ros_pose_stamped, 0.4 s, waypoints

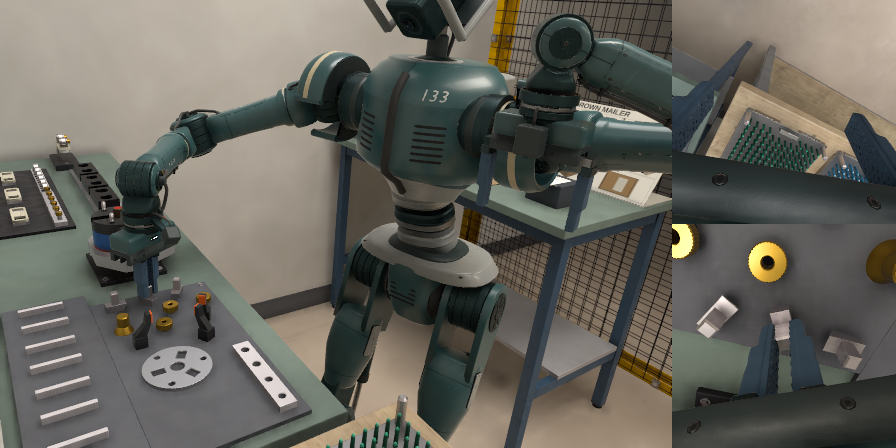R 467 -284 31, 1 0 -100, 97 23 1, 11. L 252 291 302, 0 0 -100, 0 100 0, 110. Base. Camera 934 519 536, -72 -58 -38, -64 76 6
right_pose: {position: {x: 0.4674, y: -0.2838, z: 0.0312}, orientation: {x: 0.619, y: 0.786, z: 0.001, w: 0.003}}
right_gripper: {position: 0.0110}
left_pose: {position: {x: 0.2524, y: 0.2908, z: 0.3018}, orientation: {x: -0.001, y: 1.000, z: -0.001, w: 0.001}}
left_gripper: {position: 0.1100}
base: {forward: 0.0000, left: 0.0000, turn_left: 0.000}

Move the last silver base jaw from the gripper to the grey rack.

right_pose: {position: {x: 0.4675, y: -0.2838, z: 0.0312}, orientation: {x: 0.619, y: 0.786, z: 0.001, w: 0.002}}
right_gripper: {position: 0.0340}
left_pose: {position: {x: 0.2529, y: 0.2909, z: 0.3018}, orientation: {x: -0.001, y: 1.000, z: -0.001, w: 0.000}}
base: {forward: 0.0000, left: 0.0001, turn_left: 0.000}
